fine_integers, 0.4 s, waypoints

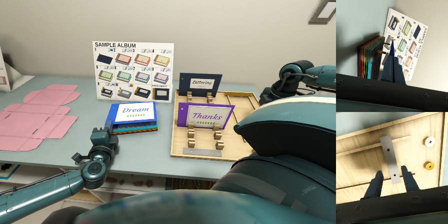R 173 -575 84, 0 0 -100, -76 65 0, 41. L 524 -68 72, 88 -47 -10, 7 -7 100, 1. Base. Head -36 44. Camera 96 -48 487, 58 -42 -70, -59 -81 0
17311,-57460,8378,13093,-28529,-5,4096,52447,-6758,7162,14994,8738,8234,113,0,0,0,-6268,7685

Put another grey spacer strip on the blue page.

17318,-57444,8363,13080,-28531,-10,4096,52498,-6691,6861,14965,8809,8297,42,-23,-12,-3,-6260,7683
